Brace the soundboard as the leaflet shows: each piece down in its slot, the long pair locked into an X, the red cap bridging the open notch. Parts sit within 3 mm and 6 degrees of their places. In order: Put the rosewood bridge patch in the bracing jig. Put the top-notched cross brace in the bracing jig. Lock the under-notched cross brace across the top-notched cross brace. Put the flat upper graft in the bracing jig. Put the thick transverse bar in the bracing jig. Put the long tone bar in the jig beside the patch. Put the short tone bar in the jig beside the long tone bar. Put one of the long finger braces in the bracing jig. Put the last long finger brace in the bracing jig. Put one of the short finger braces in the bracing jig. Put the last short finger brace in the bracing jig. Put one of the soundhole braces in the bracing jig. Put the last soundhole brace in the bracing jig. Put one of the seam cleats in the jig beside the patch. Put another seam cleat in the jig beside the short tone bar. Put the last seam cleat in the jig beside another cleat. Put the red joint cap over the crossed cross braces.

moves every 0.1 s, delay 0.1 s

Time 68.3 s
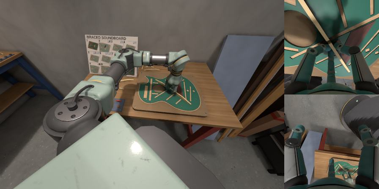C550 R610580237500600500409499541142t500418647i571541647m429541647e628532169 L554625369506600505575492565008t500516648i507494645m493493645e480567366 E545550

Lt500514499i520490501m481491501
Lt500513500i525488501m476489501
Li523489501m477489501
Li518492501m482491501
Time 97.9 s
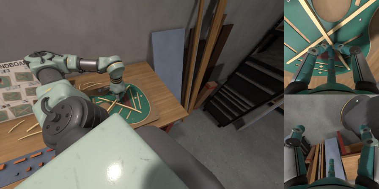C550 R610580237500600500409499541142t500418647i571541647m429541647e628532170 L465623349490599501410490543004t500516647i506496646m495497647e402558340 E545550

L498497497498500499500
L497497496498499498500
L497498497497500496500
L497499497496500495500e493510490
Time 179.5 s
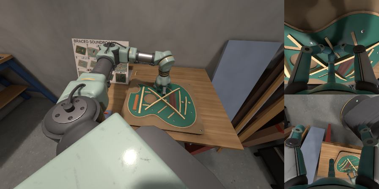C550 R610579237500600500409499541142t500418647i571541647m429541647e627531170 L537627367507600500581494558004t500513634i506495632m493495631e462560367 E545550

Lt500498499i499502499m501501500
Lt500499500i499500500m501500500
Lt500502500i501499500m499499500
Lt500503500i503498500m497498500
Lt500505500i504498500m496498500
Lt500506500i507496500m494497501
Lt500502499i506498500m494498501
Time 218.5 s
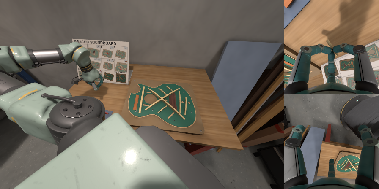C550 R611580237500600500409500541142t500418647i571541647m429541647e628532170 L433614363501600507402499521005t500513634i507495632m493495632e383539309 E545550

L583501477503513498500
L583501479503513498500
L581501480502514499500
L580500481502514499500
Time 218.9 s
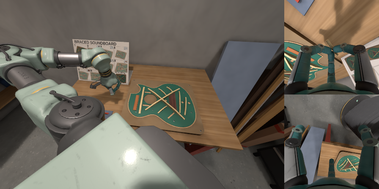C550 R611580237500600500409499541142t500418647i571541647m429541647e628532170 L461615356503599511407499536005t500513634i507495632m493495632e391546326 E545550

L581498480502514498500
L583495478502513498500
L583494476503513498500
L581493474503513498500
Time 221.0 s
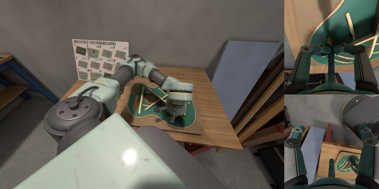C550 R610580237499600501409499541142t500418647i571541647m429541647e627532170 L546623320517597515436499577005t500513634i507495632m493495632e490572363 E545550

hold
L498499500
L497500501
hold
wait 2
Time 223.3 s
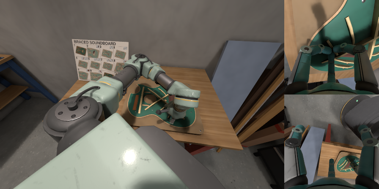C550 R610580237499600500409499541142t500418647i571541647m429541647e627532170 L545626320505597522435487574004t500513634i507495631m494495632e497571361 E545550

L501502499493500512500
L502502499492500512500
L501501499493500508500
hold
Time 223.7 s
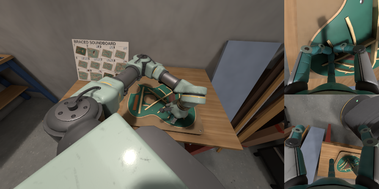C550 R610580237499600500409499541142t500418647i571541647m429541647e627532169 L545627320492599515436483575004t500513634i507496631m494495632e500571360 E545550

hold
hold
L499500500
hold
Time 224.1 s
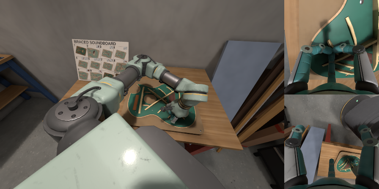C550 R610580237500600501409499541142t500418647i571541647m429541647e627532170 L546627320490599512437484576001t500511632i507497631m494497631e500571360 E545550

L499500500t500498499i498500500m502501499
L498500499t500501499i502498501m498499500
L497500499t500504500i506496502m494496501
Lt500505500i507495502m493496501
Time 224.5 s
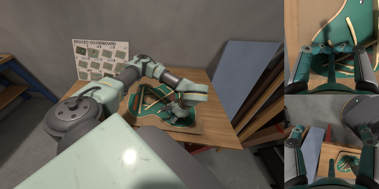C550 R610580237499600501409499541142t500418647i571541647m429541647e627532170 L545627320490599512437484576002t500512632i507497631m493496631e500571360 E545550

L497499500m494496502
L498497500i505496502
L498494500i502498501
L499490500i501500500
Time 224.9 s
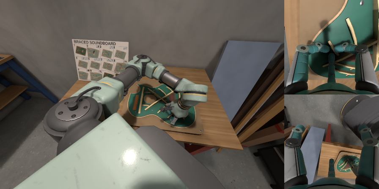C550 R610580237499600500409499541142t500418647i571541647m429541647e627532170 L545627319490599512437484576016t500516632i514492633m487492633e500571360 E545550

L500484500499500498500
L501477501495500496500
L500471502492500493500
L498468502490500492500i499500500
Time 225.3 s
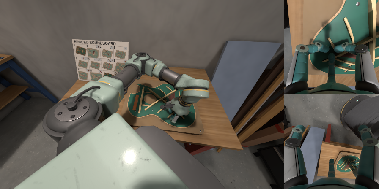C550 R610580237499600501409499541142t500418647i571541647m429541647e627532170 L545622320492599509436488576017t500516632i514492633m486492633e499569361 E545550

L497473501491500492500
L498483500494500495500
hold
hold
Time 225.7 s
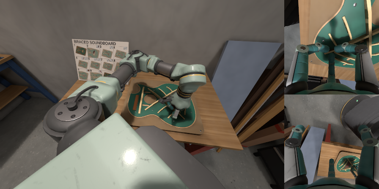C550 R610580237500600500409499541142t500418647i571541647m429541647e628532169 L546614320500600500436500577016t500516632i513492632m486492633e493568363 E545550

hold
hold
L498499500 B500500501
B498501508
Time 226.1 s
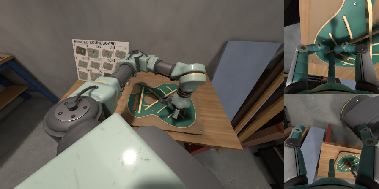C550 R610580237499600500409499541142t500418647i571541647m429541647e627532170 L546614320501600500436500577016t500516632i513492632m486492633e492568363 E545550

B494502520
B490504535
B486505548
B483506559
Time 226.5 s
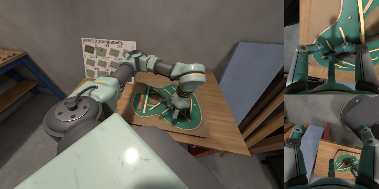C550 R609580237499600501409499541142t500418647i571541647m429541647e626532167 L545614320500600500436500577016t500516632i513492632m486492633e494568364 E545550

B481507567
B480507571
B480507573
B480507572
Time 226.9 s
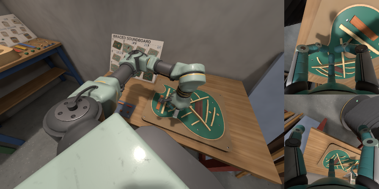C550 R610580237500600500409499541142t500418647i571541647m429541647e627532166 L545614319501600500436501577016t500516632i513492632m486492633e497568363 E545550

B481507566
B483506558
B487505548
B491503535
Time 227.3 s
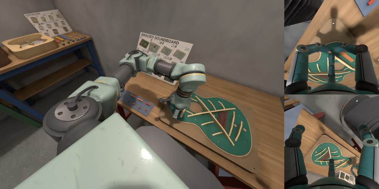C550 R610580237500600500409500541142t500418647i571541647m429541647e628532167 L546614320501600500436501577016t500516632i513492632m486492633e496568363 E545550

B494502520
hold
hold
hold
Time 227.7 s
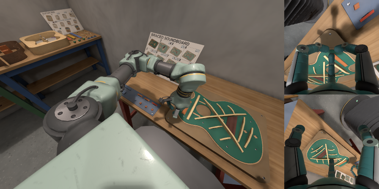C550 R610580237500600500409499541142t500418647i571541647m429541647e628532170 L546614320501600500436501577016t500516632i513492632m486492633e492568363 E545550

hold
hold
L488499508500508500500t500502500i503498500m498499500
L478499517500517500500t500506500i506497500m495497500
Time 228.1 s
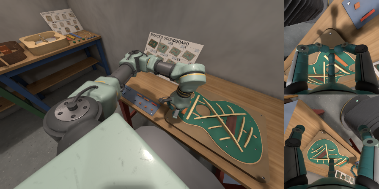C550 R610580237499600500409499541142t500418647i571541647m429541647e627532170 L545614320500600500436500577016t500516632i513492632m486492633e492568363 E545550

L466499527500527500500
L459499533500533500500
L453498537500537500500
L451498539500539500500
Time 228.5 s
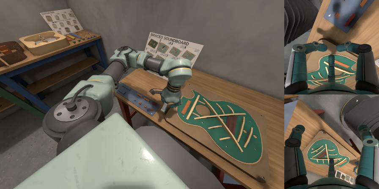C550 R610580237499600501409499541142t500418647i571541647m429541647e627532169 L535614329500600500462500593028t500522632i519489632m482489633e479565366 E545550

L450499539500539500500
L450500540500540500500
L451500540500540500500
L451499540500540500500
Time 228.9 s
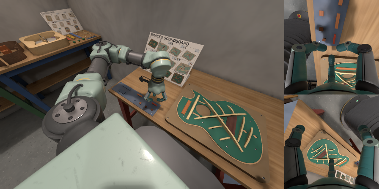C550 R610580237499600501409499541142t500418647i571541647m429541647e628532169 L519614342500600499507501600028t500522632i519489633m481489633e456559367 E545550

L452500541500540500500
L453504540500538501500
L463513533501530500500
L475521522501520500500
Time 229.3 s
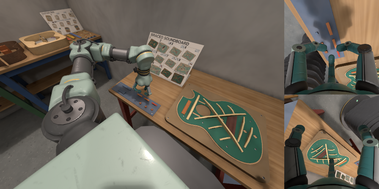C550 R610580237500600500409499541142t500418647i571541647m429541647e628532170 L503615355500600499549501587028t500522632i519489633m481489633e435555362 E545550

L487521512501511500500
L494516504
L497509501
L498505499
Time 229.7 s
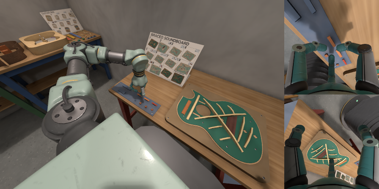C550 R610580237500600500409499541142t500418647i571541647m429541647e628532169 L499622360500600499561501580028t500522632i519489633m481489633e428557359 E545550

hold
hold
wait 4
L501499498
hold
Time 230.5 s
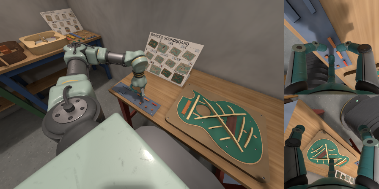C550 R610580237500600500409499541142t500418647i571541647m429541647e628532170 L498623360500600500561500580028t500522632i519489633m481489633e428557359 E545550

hold
hold
hold
L499506498
L499512498
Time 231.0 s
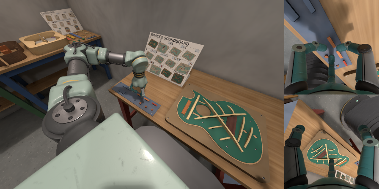C550 R610580237500600500409499541142t500418647i571541647m429541647e628532170 L499623360500600500561500580028t500522632i519489633m481489633e428557359 E545550

L499516498
L500516498
L500512499
L499509499
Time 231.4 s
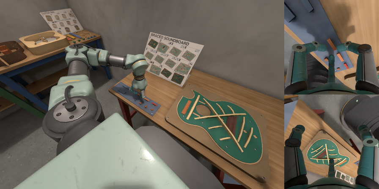C550 R610580237500600500409499541142t500418647i571541647m429541647e628532170 L499628359500600500561500580028t500522632i519489633m481489633e429559359 E545550

L499505499
hold
L499501498
hold
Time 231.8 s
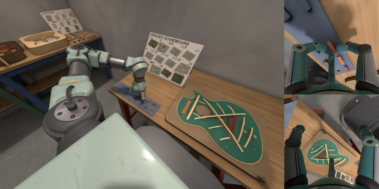C550 R610580237500600500409499541142t500418647i571541647m429541647e628532170 L499630359500600500561500580028t500522632i519489633m481489633e429560359 E545550

hold
hold
L500499499t500495500i496502500m504503500
hold
Lt500495500i496502500m505503500
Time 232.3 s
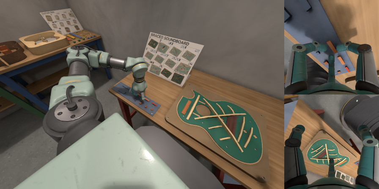C550 R610580237500600500409499541142t500418647i571541647m429541647e628532170 L499631359500600500561500580027t500521632i519490633m482489633e429560359 E545550

Lt500496500i496502500m505503499
Li496502500m505503499
Lt500497500i496502500m505503500
Lt500496500i496502500m504502500
